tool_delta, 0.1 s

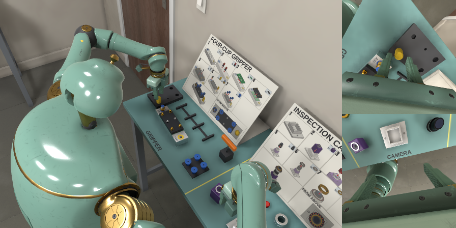R 184 832 372, -1 100 0, 50 0 -87, 110. L -57 957 1013, 0 100 0, 50 0 87, 33. Base. Camera 1828, 0 73 68, 100 0 0

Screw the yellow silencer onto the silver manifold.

R500500500 L500500515 B500500500
